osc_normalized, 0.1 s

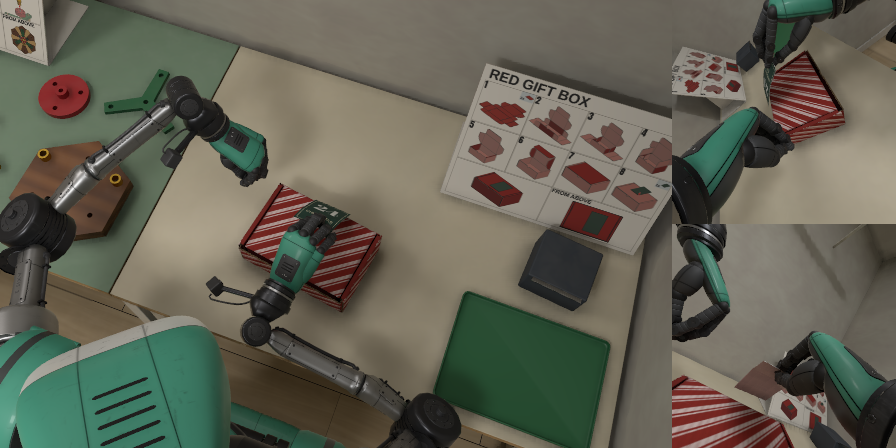R 513 -49 179, 86 -14 -49, 49 -7 87, 0, tips 16 41 124, 22 51 126, 5 53 124, -12 45 121, -27 49 110. L 569 118 141, 0 8 -100, -1 100 8, 0, tips 14 -53 121, 22 -49 124, 4 -52 125, -13 -51 122, -28 -53 109. Base. Camera 91 -219 1226, 38 12 -92, 34 -94 2

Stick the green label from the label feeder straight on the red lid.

[0.000, 0.000, 0.000, 0.000, 0.000, 0.000, 1.00, 0.000, 0.000, 0.000, 0.000, 0.000, 0.000, 0.000, 0.000, 0.000, 0.000, 0.000, 0.000, 0.000, 0.000, 0.000, 0.000, 0.000, 0.000, 0.000, 0.000, 0.000, 1.00, 0.000, 0.000, 0.000, 0.000, 0.000, 0.000, 0.000, 0.000, 0.000, 0.000, 0.000, 0.000, 0.000, 0.000, 0.000, 0.000, 0.000, 0.000]
